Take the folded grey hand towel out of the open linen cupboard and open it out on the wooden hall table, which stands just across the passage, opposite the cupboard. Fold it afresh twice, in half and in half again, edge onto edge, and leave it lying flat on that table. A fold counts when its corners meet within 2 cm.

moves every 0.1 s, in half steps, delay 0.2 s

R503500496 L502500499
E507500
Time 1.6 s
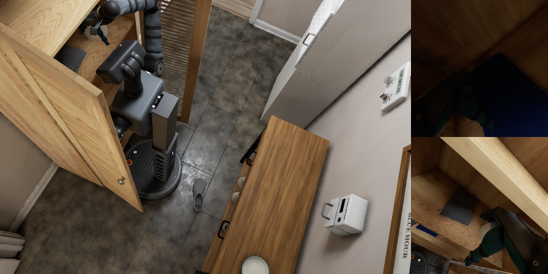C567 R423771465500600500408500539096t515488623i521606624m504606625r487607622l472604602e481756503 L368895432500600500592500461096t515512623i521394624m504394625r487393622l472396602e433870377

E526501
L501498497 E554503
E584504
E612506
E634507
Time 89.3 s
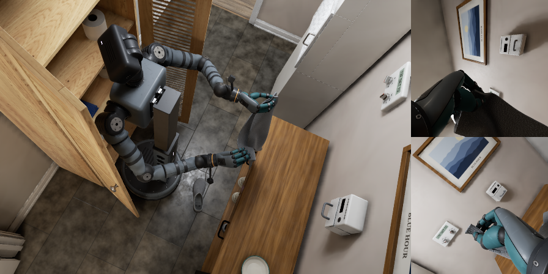C567 R613774410595497532531495405002t518543622i521560625m504560624r488556622l472558609e542811473 L597822359592506539473583548000t514463625i520448626m504447627r488453622l473451609e483827337

hold
hold
hold
R508506501500506500500 L503476482489510500500
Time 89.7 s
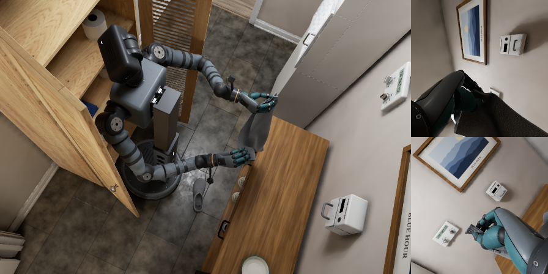C567 R613774410595497532532495405002t518543622i521560625m504560624r488556622l472558609e542811473 L597822359592506539473583549000t514463625i520448626m504447627r488453622l472451609e483827337

R518512503501512503500 L508452464478518500500
R521516507503516503500 L510442461474520500500
R520514504501516503500 L508444464473518502500
R518516503498516504500 L507446468471514501500
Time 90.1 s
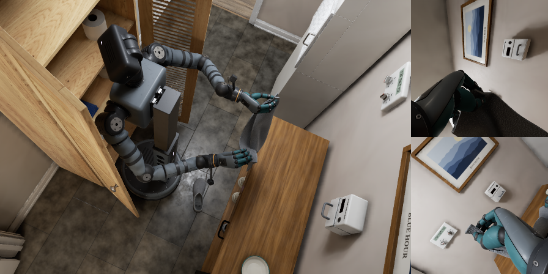C567 R616776410597498526526496403002t518543622i521560625m504560624r488556622l472558609e541810477 L598815354595510530477588542000t513463625i520448626m504447627r488453622l473451609e483826336

R514516502498516506500 L505448472471512501500
R512516503495516507500 L503452477471510501500
R509516504493516506500 L500454485471508501500e506480485
R506518502493514506500e496486520 L497456492470506500500e507474479
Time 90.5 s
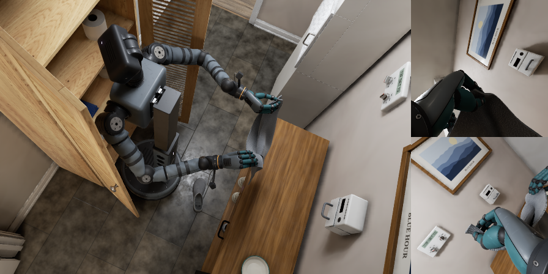C567 R621780410599501514514496401002t518543622i521560625m504560624r488556622l472558609e540808482 L601804347597517517479595524000t513463625i520448626m504447627r488453622l473451609e485823333

R504518502494514504500e499484519 L494460498468504499500e506474481
R502518501494514504500e496490514 L495462502468504499500e506480485
R502522501494514504500e495496511 L493464506468504499500
R500522500494512504500 L492466508467504497500
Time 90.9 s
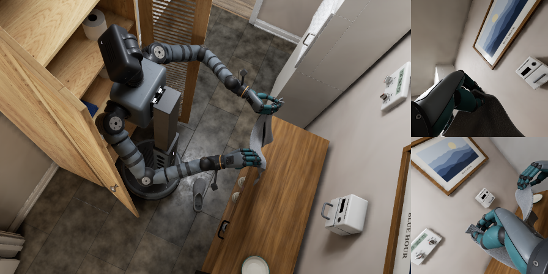C567 R623784410600505503503491400002t518543622i521560625m504560624r488556622l472558609e539806487 L601796345597521509479598502000t513463625i520448626m504447627r488453622l473451609e485819329

R500522500494512504500 L492466510467502497500
R500524500496512505500 L492468514467502497500
R500526500496510505500 L492468514467502495500
R500526500494510504500 L494470515466502494500
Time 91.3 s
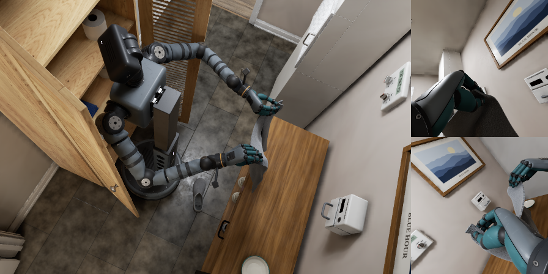C567 R624790410599509493494486401002t518543622i521561625m504560624r488556622l472558609e538805489 L600788346598521501480595477000t512463625i520448626m504446627r488453622l473451609e486815327

R500528500496510505500 L493472517466504494500
R499526502496510505500 L492470518466504494500t505480493
R497526501494510504500 L491472520466504494500
R497528501494508504500 L490474520466504494500
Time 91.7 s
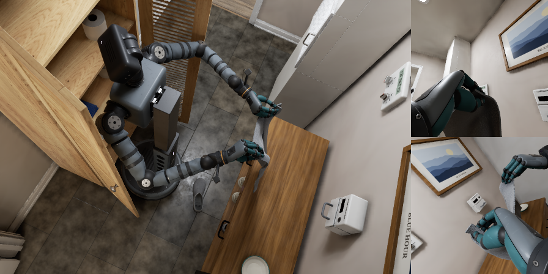C567 R625796410598512485487482402002t518543622i521561625m504560624r488556622l472558609e537805491 L600782349599516493483587454000t512463625i520448626m504446627r488453622l472451609e487812326

R498530499496508505500 L490474520468504493500
R498528499496508505500 L490476518468504493500
R498528499496508505500 L491476520467504495500
R496530500496508505500 L490478518467506497500e506450476
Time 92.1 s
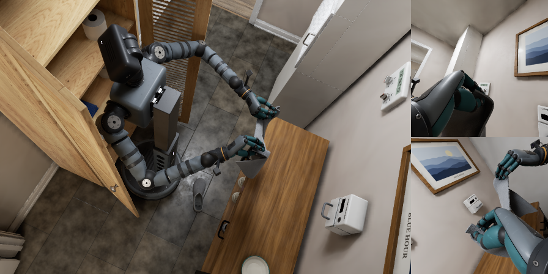C567 R625802410596515478481478404002t519544622i521561625m504560624r488556622l472558609e537805491 L599777353599509487485573433000t511463625i520449626m504446627r488453622l472451609e488809324

R496526500497508503500 L490480513467506497500e505472489
R496522498498506504500 L491484511473504497500e504492500
R496516498498506504500 L492486510480504496500e503500503
R494516498 L493488506482504497500e503502503
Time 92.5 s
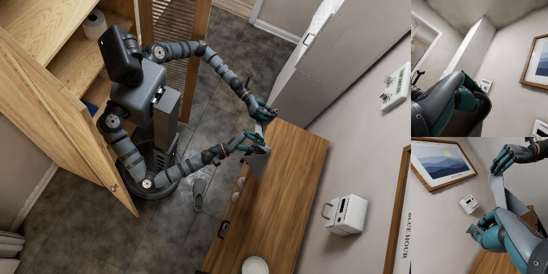C567 R625809409594518471476473406002t519544622i521561625m504560624r488557622l473559609e537805491 L598773357598503482483553417000t511463624i520449626m504446627r487452623l472451609e488802321

R494518498499504502500 L493490506483502499500e503502503
R492524494498506504500 L491492505486502498500
R492524494499508502500
R493518497502506501500
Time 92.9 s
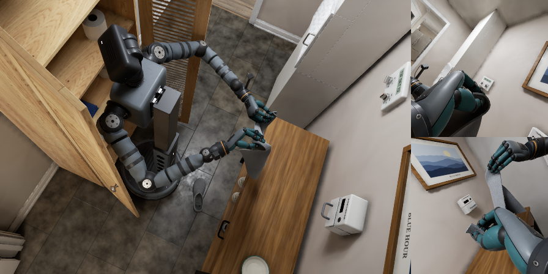C567 R624812409593519468474471408002t519544622i521561625m504560624r488557622l474559609e537805490 L598771359598500480482544412000t510463624i520449626m504446627r487451623l472451609e488802321

L497496497
R497502501
hold
hold
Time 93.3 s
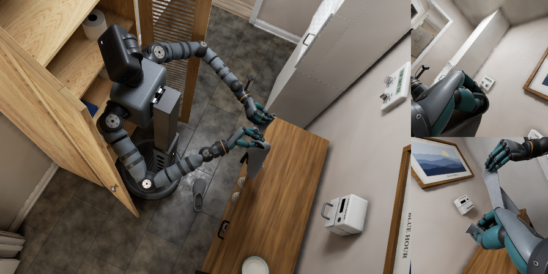C567 R624815408591521465472470409002t518544622i521561625m504560624r488557622l475559609e537805490 L598771359598499480482542411000t510463624i520449626m504446627r487451623l472451609e488802321

hold
hold
hold
hold
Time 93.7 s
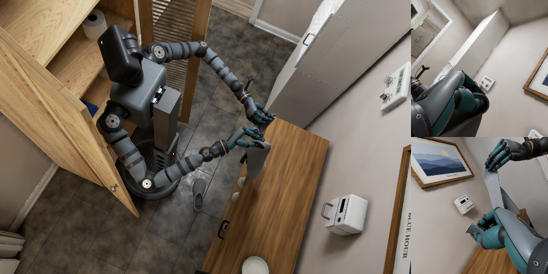C567 R624815407591521465472470409002t518544622i521561625m504560624r488557622l475559609e537805490 L598771359598499480482542411000t510463624i520449626m504446627r487451623l472451609e488802321

hold
hold
hold
hold
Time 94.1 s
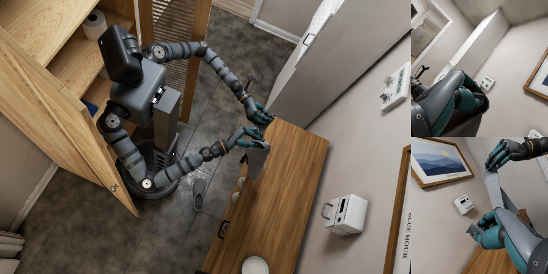C567 R624815407591521465472470409002t518544622i521561625m504560624r488557622l475559609e537805490 L598771359598499480482542411000t510463624i520449626m504446627r487451623l472451609e488802321

hold
hold
hold
hold
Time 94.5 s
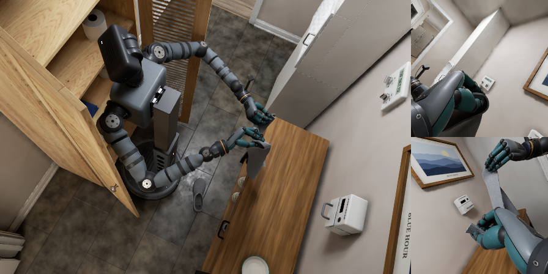C567 R624815407591521465472470409002t518544622i521561625m504560624r488557622l475559609e537805490 L598771359598499480482542411000t510463624i520449626m504446627r487451623l472451609e488802321

hold
hold
hold
hold
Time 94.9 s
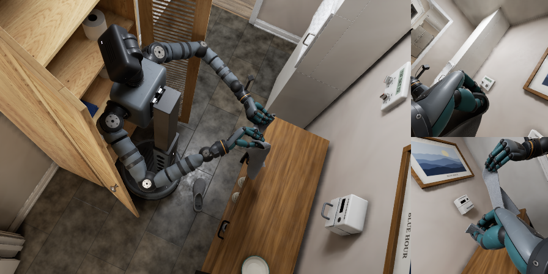C567 R624815407591521465472470409002t518544622i521561625m504560624r488557622l475559609e537805490 L598771359598499480482542411000t510463624i520449626m504446627r487451623l472451609e488802321

hold
hold
hold
hold
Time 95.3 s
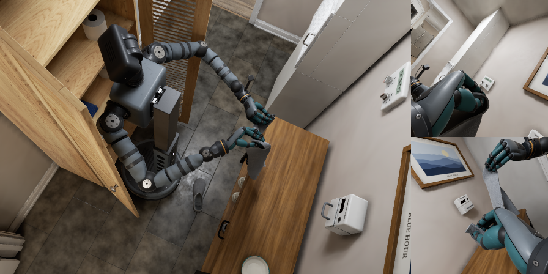C567 R624815407591521465472470409002t518544622i521561625m504560624r488557622l475559609e537805490 L598771359598499480482542411000t510463624i520449626m504446627r487451623l472451609e488802321

hold
hold
hold
hold
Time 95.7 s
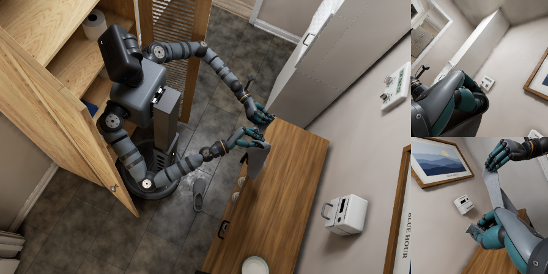C567 R624815407591521465472470409002t518544622i521561625m504560624r488557622l475559609e537805490 L598771359598499480482542411000t510463624i520449626m504446627r487451623l472451609e488802321

hold
hold
hold
hold
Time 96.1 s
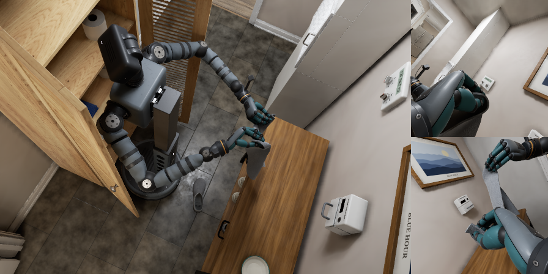C567 R624815407591521465472470409002t518544622i521561625m504560624r488557622l475559609e537805490 L598771359598499480482542411000t510463624i520449626m504446627r487451623l472451609e488802321

hold
hold
hold
hold
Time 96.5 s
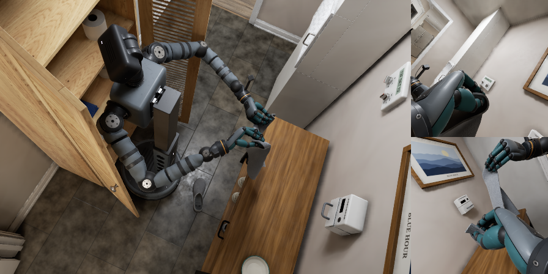C567 R624815407591521465472470409002t518544622i521561625m504560624r488557622l475559609e537805490 L598771359598499480482542411000t510463624i520449626m504446627r487451623l472451609e488802321

hold
hold
hold
hold
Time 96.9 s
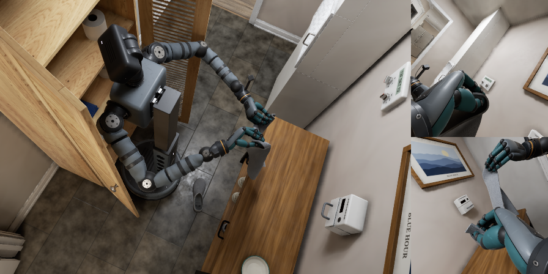C567 R624815407591521465472470409002t518544622i521561625m504560624r488557622l475559609e537805490 L598771359598499480482542411000t510463624i520449626m504446627r487451623l472451609e488802321

hold
hold
hold
hold
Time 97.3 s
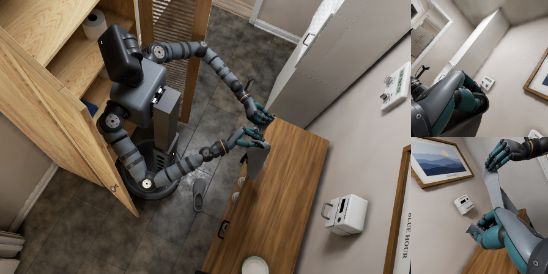C567 R624815407591521465472470409002t518544622i521561625m504560624r488557622l475559609e537805490 L598771359598499480482542411000t510463624i520449626m504446627r487451623l472451609e488802321

hold
hold
R493514495504502502500t498508497i500491497
R489524489507506505500t498501500i500494498m501499500r500501499l498501500
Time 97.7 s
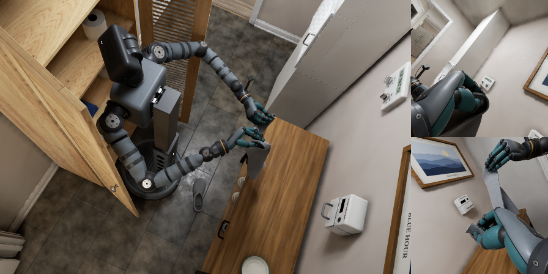C567 R624815407591521465472470409002t518544622i521561625m504560624r488557622l475559609e537805490 L598771359598499480482542411000t510463624i520449626m504446627r487451623l472451609e488802321

R488526486508506506500t497490502i500501500m500503501r500506499l498506500
R489524489509506504500t497488503m500502501
R489522489509506504500t497482502i500508500m500508500r500510500l498508500
R490516492507506503500t499489501i500503500m500502500r500502500l497503500
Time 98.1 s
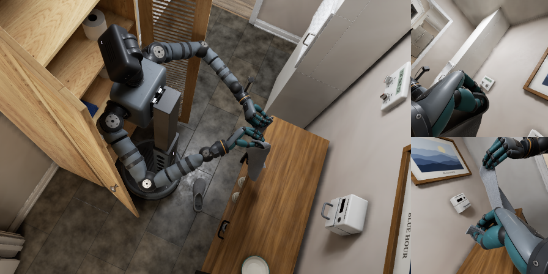C567 R622820405589526463470472409007t516539623i521561625m504562625r488561621l475564610e539803489 L598771359598499480482542411000t510463624i520449626m504446627r487451623l472451609e488802321

R492512494506504502500t500489500i500506500m500506500r500506500l498507499
R493510495505502504500t500499500i500501500m500501500r500501500l499502499
R493508495503502503500t500496500i500507500m500507500r500507500l500506500
R493508495502502501500t501500500i500503500m500502500r500502500l500501500
